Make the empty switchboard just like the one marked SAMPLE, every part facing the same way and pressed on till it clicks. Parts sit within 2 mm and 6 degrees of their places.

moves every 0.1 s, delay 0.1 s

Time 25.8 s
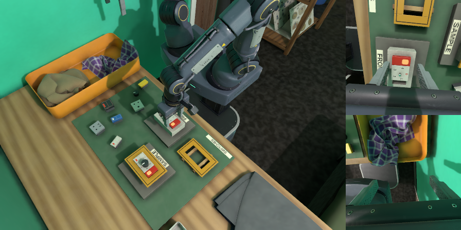C557 R437653489500600500432500574110e497590539 L497692370500600500426500433057e553588397

L448492486500492500500
L445499486500492500500
L445501485500491500500
L447499485500490501500
L449497485500490501500
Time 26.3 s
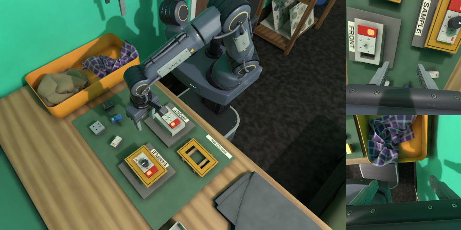C557 R436654489500600500432500574110e497590539 L468689362501600501437501423057e529599394

L449499485499491501500
L450506485499492500500
L463517489500493500500
L476527494500495501500
L490525498
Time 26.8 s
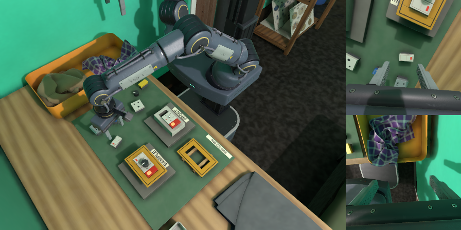C557 R436654489500600500432500574110e497590540 L444693355501600501449501414057e510617391

L498519500
L502509500
L502503500
hold
hold
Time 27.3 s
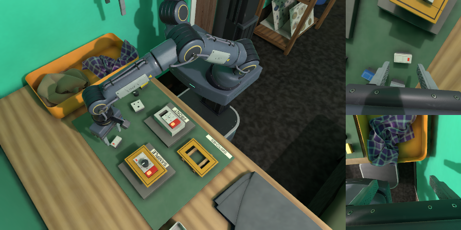C557 R437654489500600500432500574110e497590540 L443701355500600500450500413057e509619390

L503507500500499500500
L505515500
L505519499
L503518499
L503516500
